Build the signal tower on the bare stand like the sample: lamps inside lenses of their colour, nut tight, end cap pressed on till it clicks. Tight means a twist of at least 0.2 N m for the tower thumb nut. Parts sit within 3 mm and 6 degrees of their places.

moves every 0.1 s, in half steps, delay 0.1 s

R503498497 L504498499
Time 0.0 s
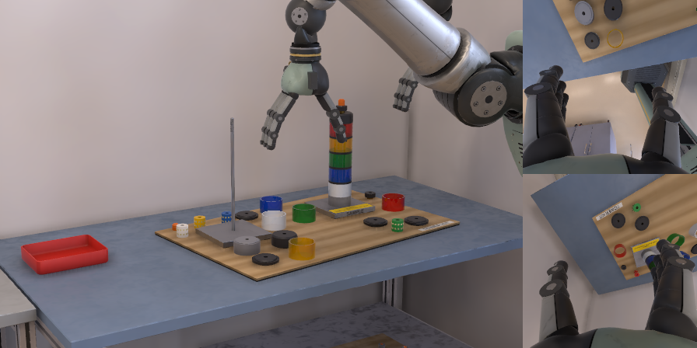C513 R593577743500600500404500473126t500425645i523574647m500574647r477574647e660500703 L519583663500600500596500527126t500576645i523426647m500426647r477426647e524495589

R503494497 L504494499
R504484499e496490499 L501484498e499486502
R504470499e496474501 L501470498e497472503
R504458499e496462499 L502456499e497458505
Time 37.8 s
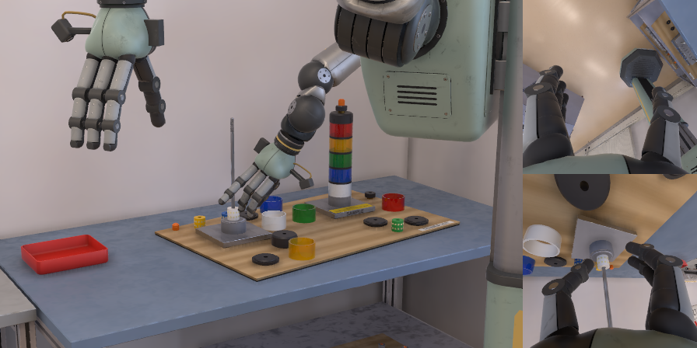C513 R492624699453587515454490412054t500465645i523533647m500537647r477596635e576524733 L457549517500600500540500592126t500576645i523426647m500426647r477426647e517462475

R511502434483496465500m500502500e413484483
R511504434483498465500t500498500r500504496e413490476
R510506430484498467500r500502498e414496472
R510512430484498469500e419502468
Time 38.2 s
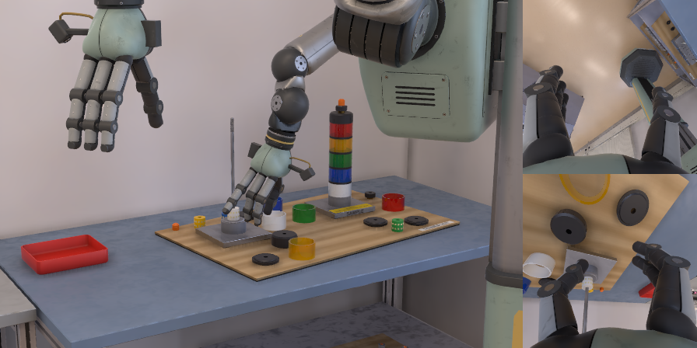C513 R495625684475597502453490412066t500458645i523541647m500542647r477601630e559521730 L457549517501600500540500592126t500576645i523426647m500426647r477426647e517462475

R507518439486498473500r500503497
R504522453490498480500
R504516474
hold
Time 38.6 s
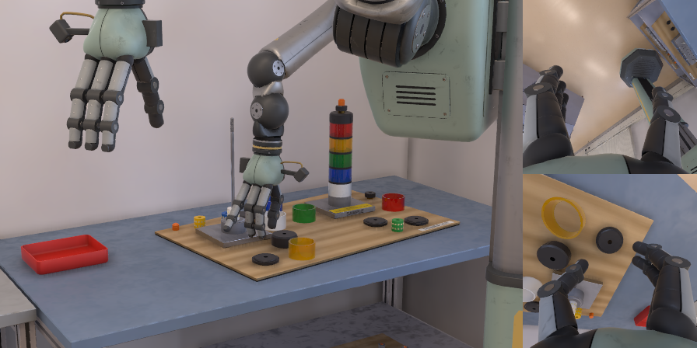C513 R497629671494600493453491412066t500458645i523541647m500542647r477600631e545523724 L457549517501600500540500592126t500576645i523426647m500426647r477426647e517462475

hold
hold
hold
hold
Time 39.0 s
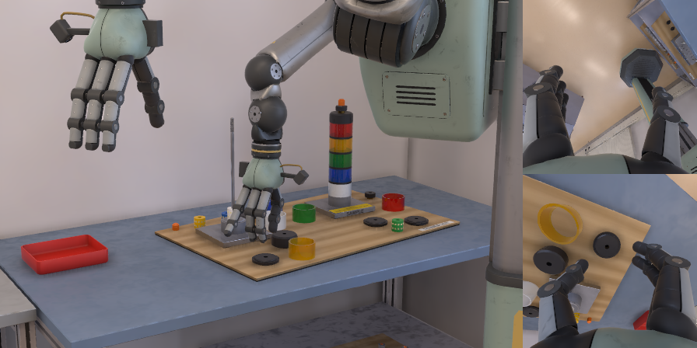C513 R497630670495600492453491412066t500458645i523541647m500542647r477600631e544523724 L457549517500600500540500592126t500576645i523426647m500426647r477426647e517462475

hold
R501500502
hold
hold
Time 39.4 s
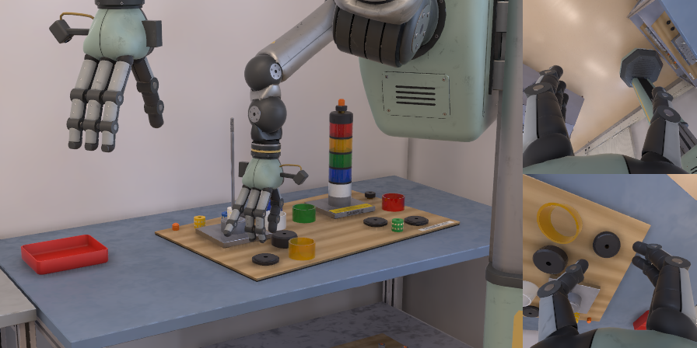C513 R497630670495600492453491412066t500458645i523541647m500542647r477600631e544523724 L457549517501600500540500592126t500576645i523426647m500426647r477426647e517462475

hold
R502520499
R502542499
R504552501
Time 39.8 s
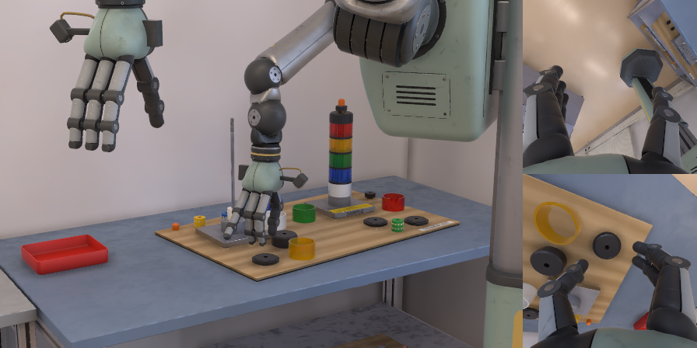C513 R497633670495600492453491412066t500458645i523541647m500542647r477600631e544524723 L457549517500600500540500592126t500576645i523426647m500426647r477426647e517462475

R502548501500500500500t500502500i500498500m500498500r500502498
R502538501t500500499i500499500m500500499
R502526499t500504500i500497500m500497500r500501499
R502514499t500501500i500499500m500499500r500503497
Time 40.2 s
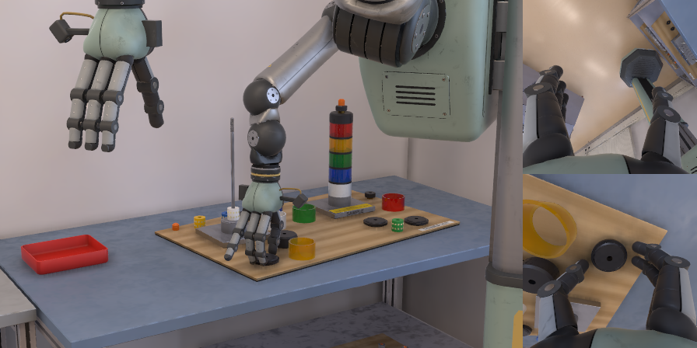C513 R497642670496600492453491412064t500458645i523540647m500541647r477599632e542530722 L457549517501600500540500592126t500576645i523426647m500426647r477426647e517462475

Rt500504501i500496500m500496500
Rt500505501i500495500m500495500
Ri500495500m500495500
Rt500505500i500495500m500495500
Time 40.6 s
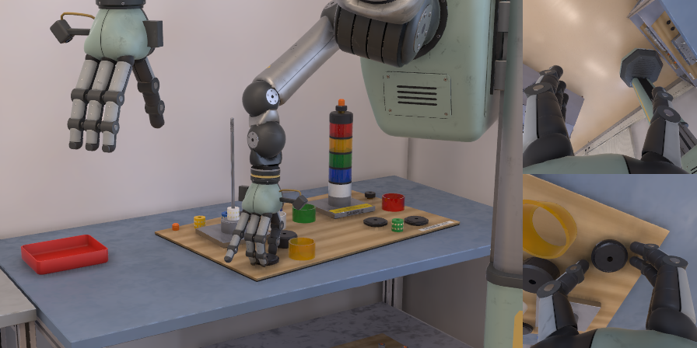C513 R497642670496600494453493412060t500459645i523536647m500537647r477599632e541531721 L457549517500600500540500592126t500576645i523426647m500426647r477426647e517462475

Rt500505500i500495500m500495500
Rt500505500i500495500m500495500
Ri500495500m500495500
Rt500505501i500495500m500494500
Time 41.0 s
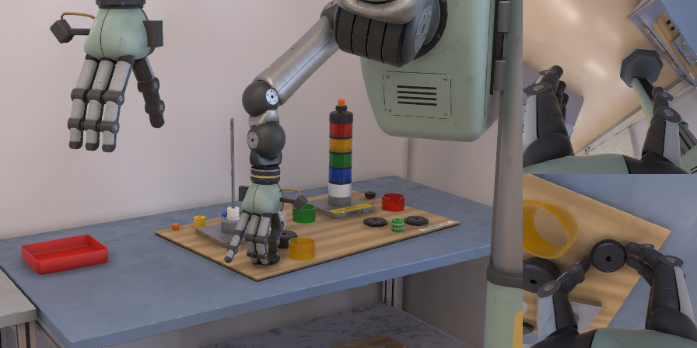C513 R497642670496600495453493412054t500460644i523531647m500532647r477599632e541531721 L457549517500600500540500592126t500576645i523426647m500426647r477426647e517462475

Ri500495500m500494500
Ri500495500m500494500
Rt500501501i500495500m500500499
Ri500495500
Rt500501500i500495500
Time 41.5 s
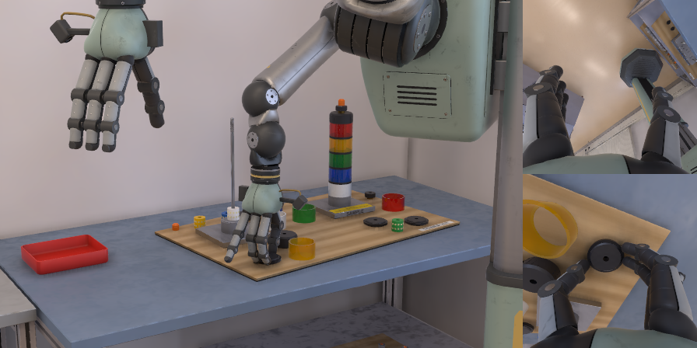C513 R497642670496600495453494412050t500460645i523525647m500527647r477599632e541531721 L457549517500600500540500592126t500576645i523426647m500426647r477426647e517462475

Rt500503500i500499500m500497500r500503497
Rt500507500i500497499m500494500r500501499
Rt500507500r500498502
Rr500496503
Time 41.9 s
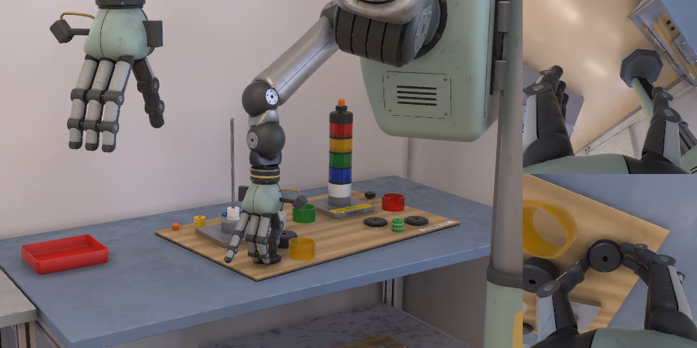C513 R497642670496600494453493412049t500459645i523523647m500525647r477598633e541531721 L457549517501600500540500592126t500576645i523426647m500426647r477426647e517462475

Rm500497499r500496503
Rt500507500
Rr500496503
hold
R502506499
R502498499
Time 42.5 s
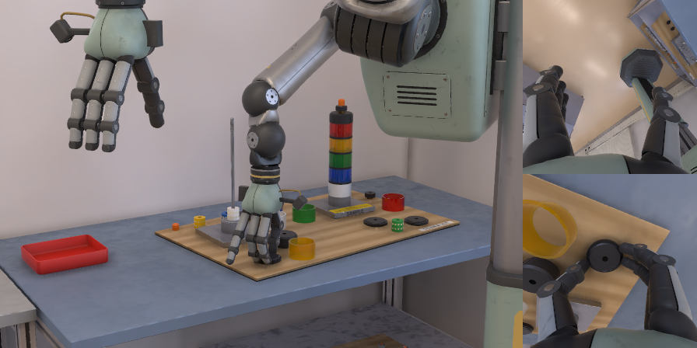C513 R497642670496600494453493412048t500459644i523523647m500525646r477592638e541531721 L457549517500600500540500592126t500576645i523426647m500426647r477426647e517462475

R502494499
R504492499
R504492499t500505499i500496499m500496499
R502490499
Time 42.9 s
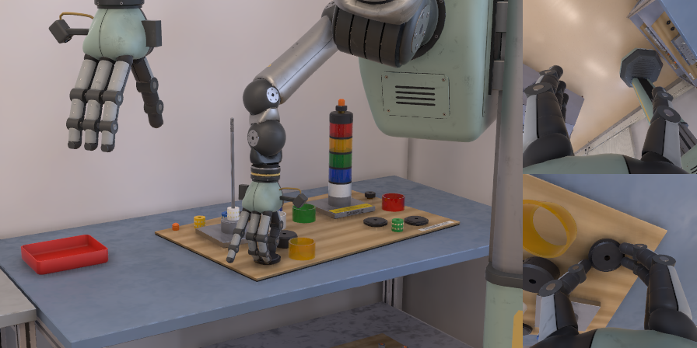C513 R497641670496600492453491412044t500462645i523522647m500524646r477591639e542530722 L457549517501600500540500592126t500576645i523426647m500426647r477426647e517462475

R502480501e501484504
R502464506t500505500e504472507
R503456524500498500500
R505456551498494501500
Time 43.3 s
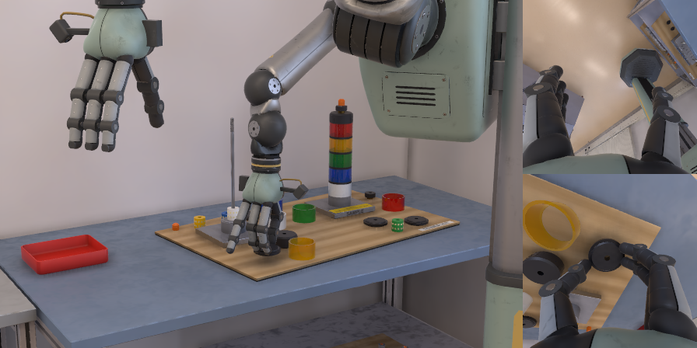C513 R497636671495600492453491412044t500463645i523522646m500524646r477591639e543527723 L457549517501600500540500592126t500576645i523426647m500426647r477426647e517462475

R508464573498490501500
R509476585498486501500
R508486589498484501500
R508492589500484500500
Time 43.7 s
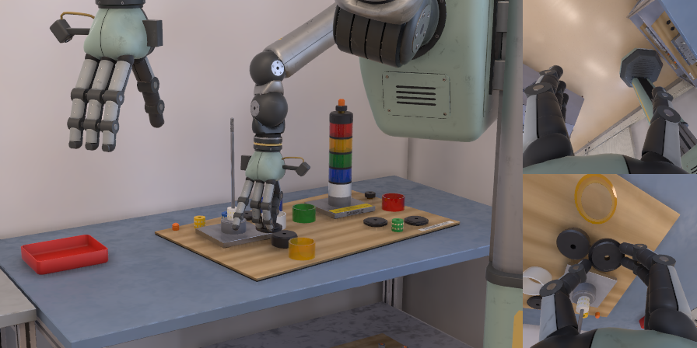C513 R499629687496599491461490409044t500463645i523522647m500524646r477591639e554521728 L457549517501600500540500592126t500576645i523426647m500426647r477426647e517462475

R507492590500482500500e533482511
R508494588500482500500
R508494588500484500500
R508496589498484501500
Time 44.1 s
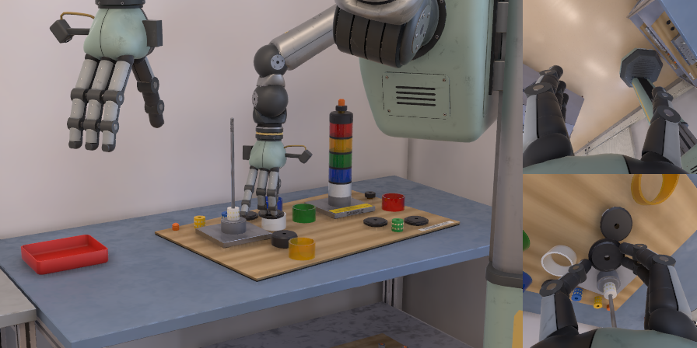C513 R500628706497599490473489404044t500463645i523522647m500524646r477591639e562518731 L457549517501600500540500592126t500576645i523426647m500426647r477426647e517462475

R507496586498484501500
R509498577500486500500
R507502563500490500500
R506506546
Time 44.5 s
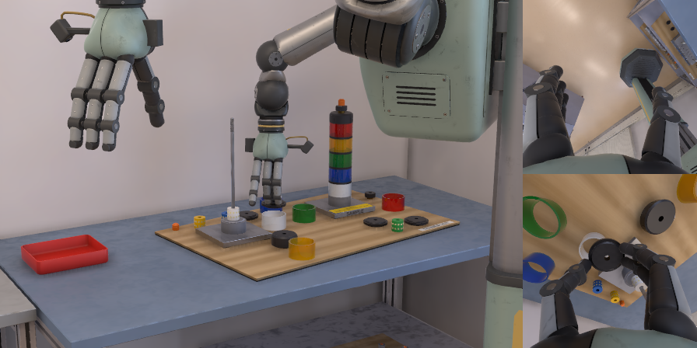C513 R501628724498599488484488402044t500463645i523522647m500524646r477591639e566518732 L457549517500600500540500592126t500576645i523426647m500426647r477426647e517462475

R504506528502498499500
R502502512
hold
hold
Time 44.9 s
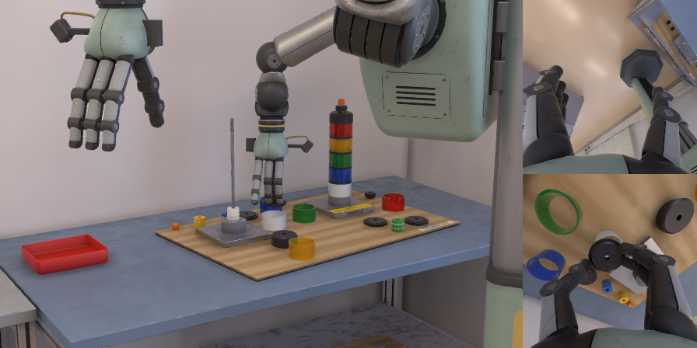C513 R502629729499599488485488402044t500463645i523522647m500524646r477591639e566518732 L457549517501600500540500592126t500576645i523426647m500426647r477426647e517462475

hold
hold
hold
R501498498
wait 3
R501512491e487500500
R500524487
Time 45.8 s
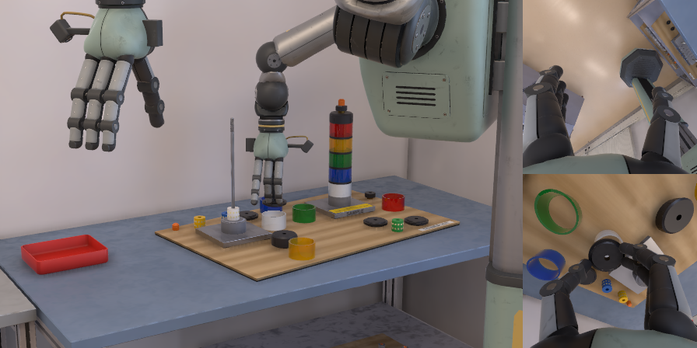C513 R501629729499599489485489402044t500463645i523522647m500524646r477591639e566518732 L457549517501600500540500592126t500576645i523426647m500426647r477426647e517462475

R501524489500498500500
R501518496
R502512499
R502506499t500503499i500497499m500497499
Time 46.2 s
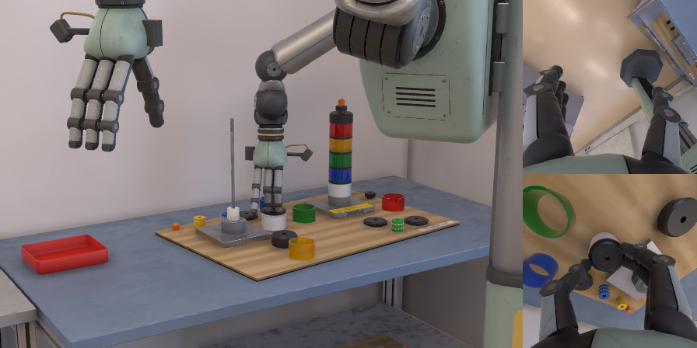C513 R501634727499599488486488402044t500463645i523522647m500524646r477591639e563520731 L457549517501600500540500592126t500576645i523426647m500426647r477426647e518462475

R502504499t500501500i500499500m500499500
Rt500499500i500501500m500501500
hold
Rt500499500i500501500m500501500
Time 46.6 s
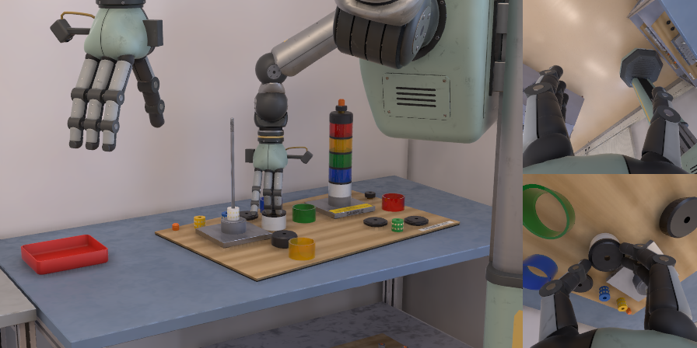C513 R501635727499599488486488402045t500462645i523523646m500525646r477591639e563520731 L457549517500600500540500592126t500576645i523426647m500426647r477426647e518462475

Rt500499500i500502500m500502500
Rt500496500i500504500m500504500
Rt500493500i500511500m500511500r500504497
R504500499501500502500t500490500i500520500m500519500r500508494
R506500498505502515500t500492500i500516500m500515500
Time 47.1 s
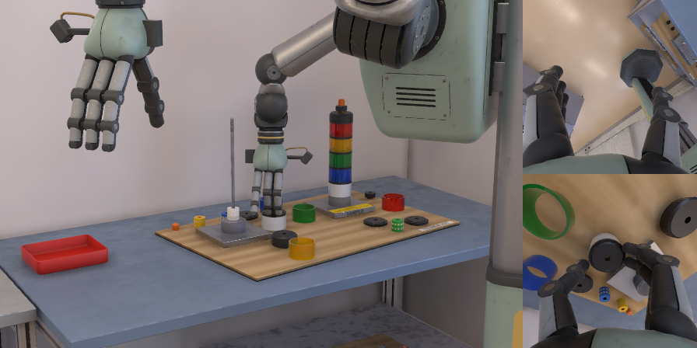C513 R501635727499599488486488402055t500458645i523529646m500531646r477592638e563520731 L457549517501600500540500592126t500576645i523426647m500426647r477426647e518462475

R510500499509504529500t500496500i500510500m500508500r500507494
R512500498511504536500t500499500r500505495
R510500499512502538500t500502500i500498500m500498501r500504496
R510502499511502536500t500505500
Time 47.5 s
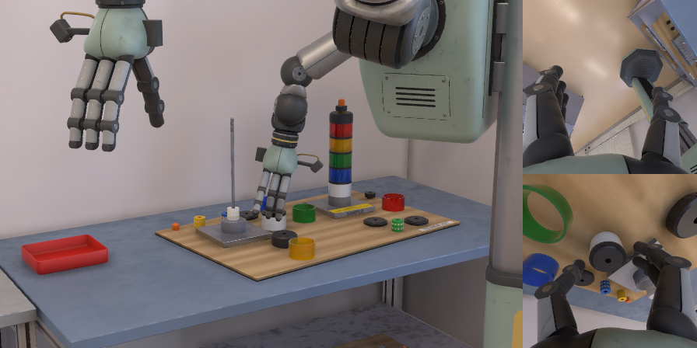C513 R502635727478597495486492401072t500452645i523542647m500542646r477598633e577521734 L457549517501600500540500592126t500576645i523426647m500426647r477426647e518462475

R508504498511502536500m500498500
R508506498511502536500t500505500
R510504499511502536500t500502500i500498500m500498500
R508500500507502523500t500505500i500495500m500495500r500502499
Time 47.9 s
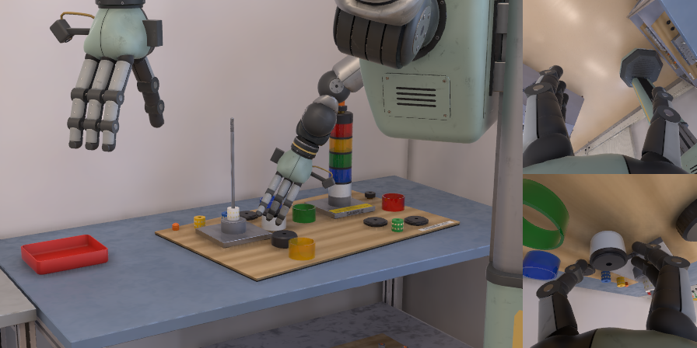C513 R503636727454588504486497401065t500457645i523540647m500540646r477598633e594524734 L457549517501600500540500592126t500576645i523426647m500426647r477426647e517462475

R506500500503500510500t500501500i500499500m500499500r500505496
Rt500501500i500501500m500501500r500504496
R499500498r500503497
hold
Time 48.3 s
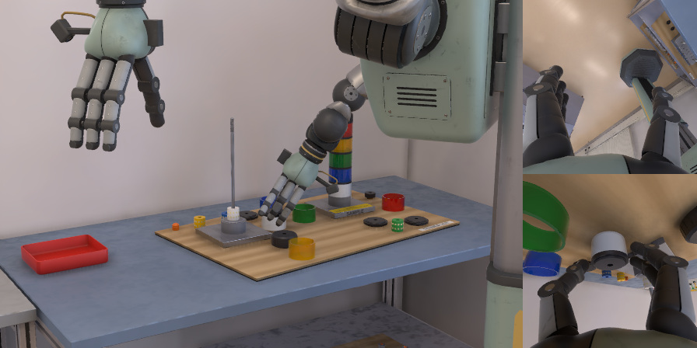C513 R504636728447585506486498401062t500459645i523538647m500538647r477601630e599525733 L457549517501600500540500592126t500576645i523426647m500426647r477426647e517462475

hold
R504500499t500503500i500496500m500496500
Rt500505500i500495500m500495500
Ri500495500m500495500
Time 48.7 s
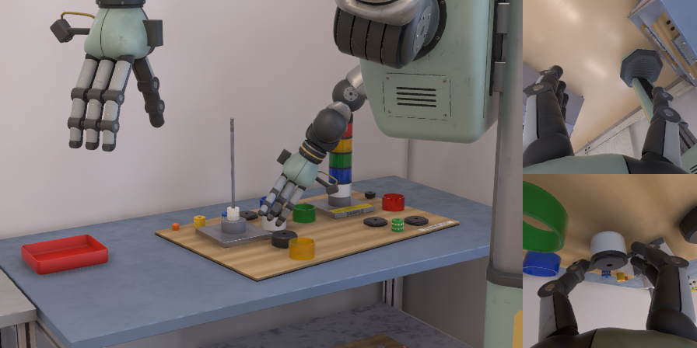C513 R504637727447585506486498401061t500460645i523538647m500538647r477602629e599525733 L457549517500600500540500592126t500576645i523426647m500426647r477426647e517462475

Rt500505500i500495500m500495500
Rt500505500i500495500m500495500
Rt500501500i500495500m500495500
Ri500495500m500501500
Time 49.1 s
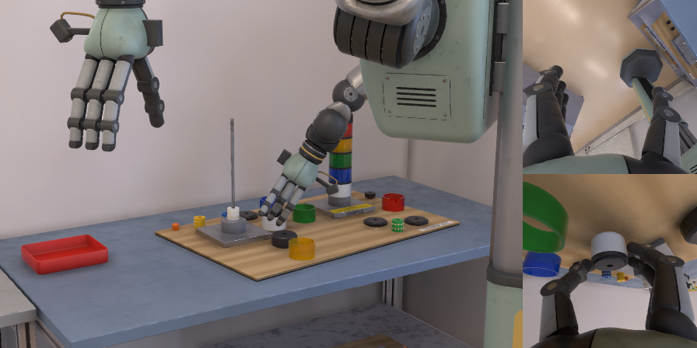C513 R504637728447585506486498401052t500464645i523532647m500534647r477602629e599525733 L457549517501600500540500592126t500576645i523426647m500426647r477426647e517462475

Ri500495500
Ri500495500
Rt500502500i500499500m500498500
Rt500506499i500497499m500495499r500498502
Rt500510498i500494498m500492499r500494505
Rt500511498i500493498m500492499
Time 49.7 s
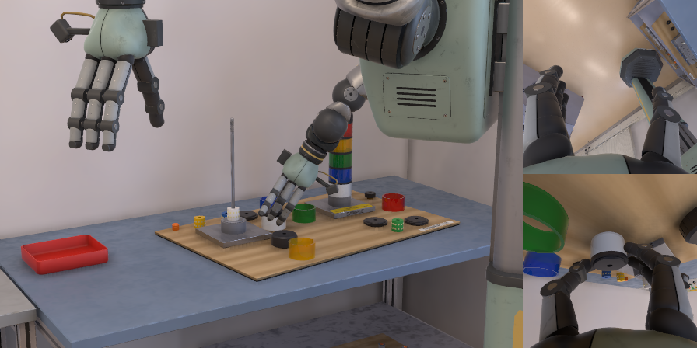C513 R504637728447585506486498401052t500464645i523528647m500533647r477602630e599525733 L457549517501600500540500592126t500576645i523426647m500426647r477426647e517462475

Rt500511498i500492498m500492499r500494505
R501494498r500494505
R501468498r500493505
R499436498r500493505
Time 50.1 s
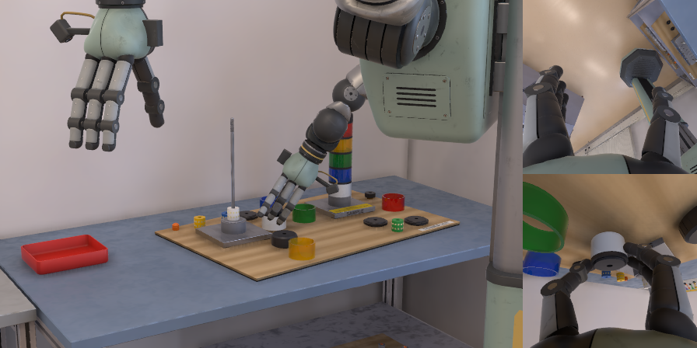C513 R504636727447585505486498401050t500465645i523528646m500533647r477595636e599525733 L457549517501600500540500592126t500576645i523426647m500426647r477426647e517462475

R497410497500506500500r500493504
R494396494500510500500r500493504
R491392492500512500500
R489390491500514500500r500494503
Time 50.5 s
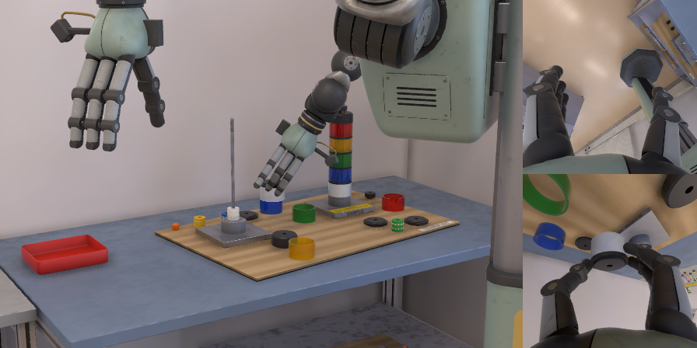C513 R503616727447585508481498402050t500465645i523528646m500533647r477586641e607521731 L457549517500600500540500592126t500576645i523426647m500426647r477426647e517462475

R488392489499514498500
R486394490499516498500r500495502
R484392488500518500500r500496502
R481392485500518500500
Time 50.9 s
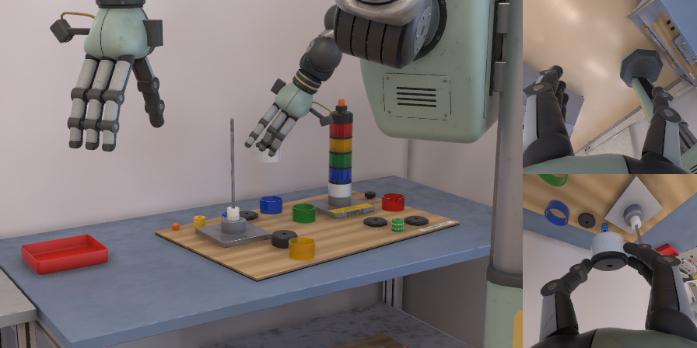C513 R500593725449585514470497405050t500465645i523528646m500533647r477580644e609518731 L457549517501600500540500592126t500576645i523426647m500426647r477426647e517462475

R473396479500516500500
R463404469499516498500e424456513
R447418458501516498500
R435436451502514499500
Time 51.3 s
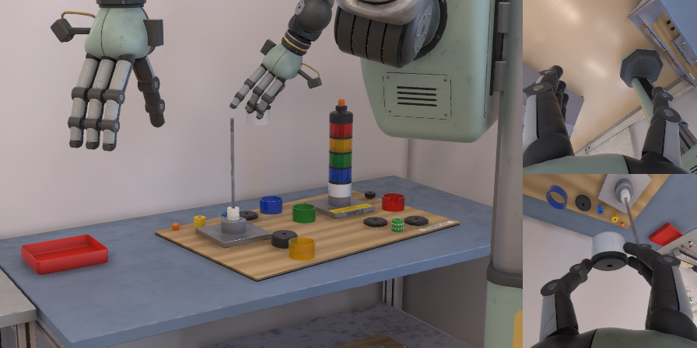C513 R494572720451585520459497409050t500465645i523528646m500533647r477578645e599513733 L457549517500600500540500592126t500576645i523426647m500426647r477426647e517462475

R437478450500510500500
R449514457500506500500e417476494
R474538477e450488494
R494540494e485498498
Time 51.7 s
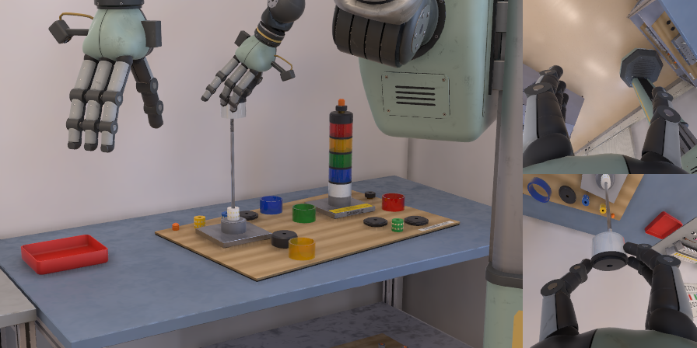C513 R481570710453585523453498412050t500465645i523528646m500533647r477578645e578504733 L456549517501600500540500592126t500576645i523426647m500426647r477426647e517462475

R504526501e496506499
hold
hold
hold
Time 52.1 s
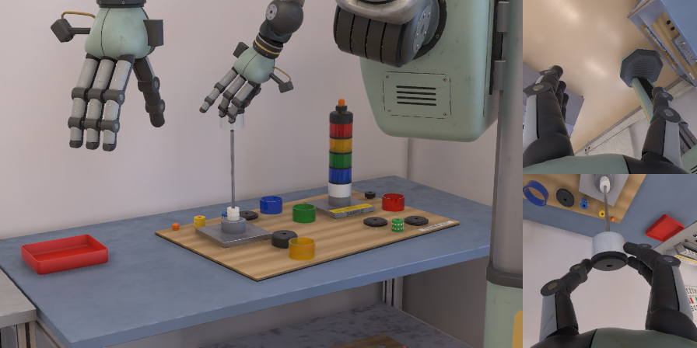C513 R481575711452585524453498412050t500465645i523528646m500533647r477578645e576504733 L457549517500600500540500592126t500576645i523426647m500426647r477426647e517462475

R501500498
R501502498
R502506499
R502508499
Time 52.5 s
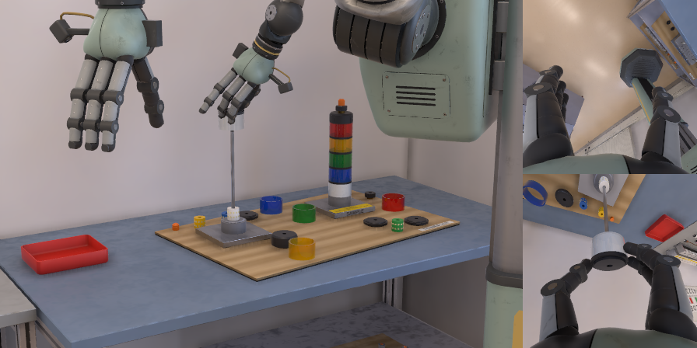C513 R481575710452585523453498412050t500465645i523528646m500533647r477578645e576505733 L457549517501600500540500592126t500576645i523426647m500426647r477426647e517462475

R502508499
R502506499
R504504499
R504502499
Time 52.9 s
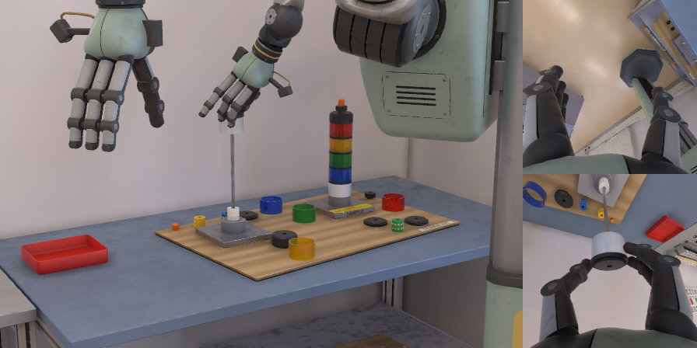C513 R481577710452585523453498412050t500465645i523528646m500533647r477578645e576506733 L457549517501600500540500592126t500576645i523426647m500426647r477426647e517462475

R504504499
hold
R502502499
R502504499
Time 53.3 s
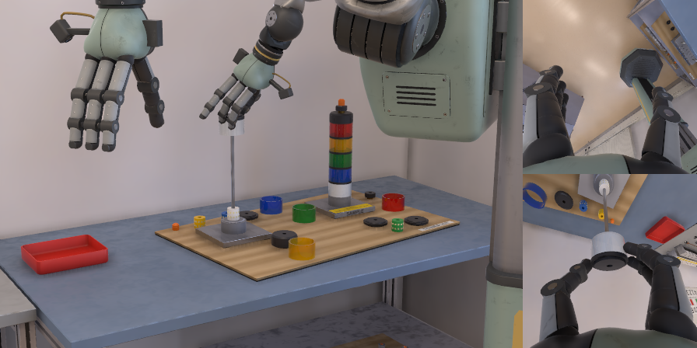C513 R481578710452585523453498412050t500465645i523528646m500533647r477578645e576506733 L457549517501600500540500592126t500576645i523426647m500426647r477426647e517462475

R502504499
R502506501
R502508499
R502506499
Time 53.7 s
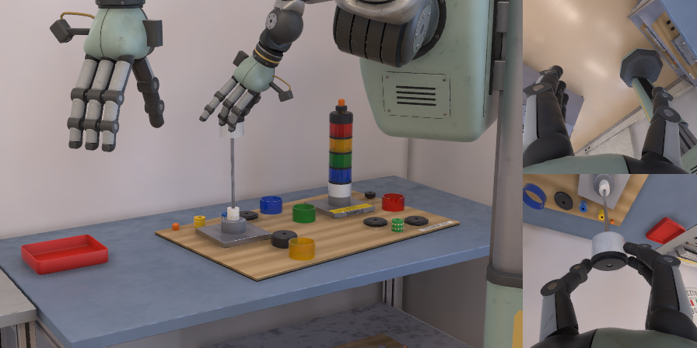C513 R481580710452585523453498412050t500465645i523528646m500533647r477578645e576507733 L457549517501600500540500592126t500576645i523426647m500426647r477426647e517462475

hold
hold
hold
R502504499
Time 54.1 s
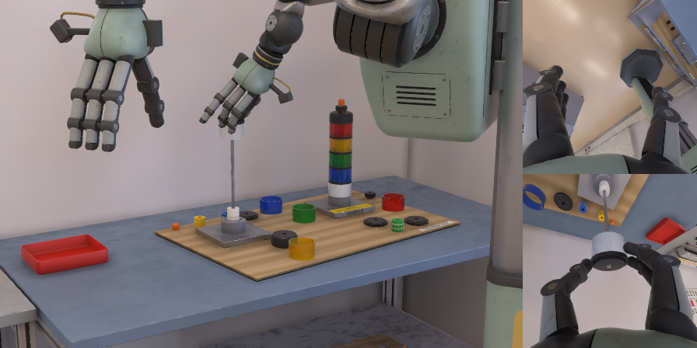C513 R481580710452585523453498412050t500465645i523528646m500533647r477578645e576507733 L457549517501600500540500592126t500576645i523426647m500426647r477426647e517462475

R504514499
R504536499
R502556499
R502574499
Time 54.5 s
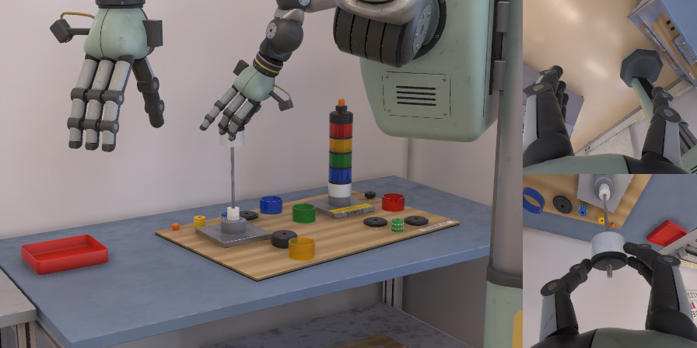C513 R481586710452585523453498412050t500465645i523528646m500533647r477578645e576509733 L457549517501600500540500592126t500576645i523426647m500426647r477426647e517462475

R502580499
R504584499e490530501
R504586499e490532501
R504584499e489534499
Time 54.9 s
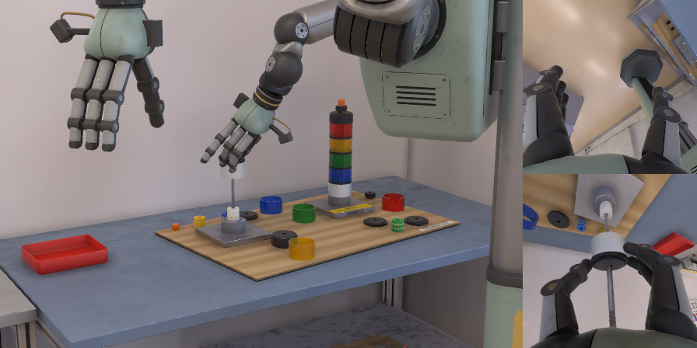C513 R481604710452585523453498412050t500465645i523528646m500533647r477578645e573515733 L457549517501600500540500592126t500576645i523426647m500426647r477426647e517462475

R504584499498500501500e487532498
R502574499
R502564499
R504548499
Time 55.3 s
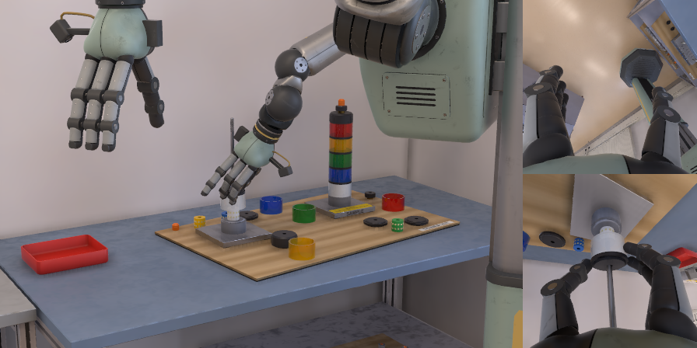C513 R481621710453585523453497412050t500465645i523528646m500533647r477578645e571522733 L457549517501600500540500592126t500576645i523426647m500426647r477426647e517462475

R504532499501500502500
R504514499
hold
hold
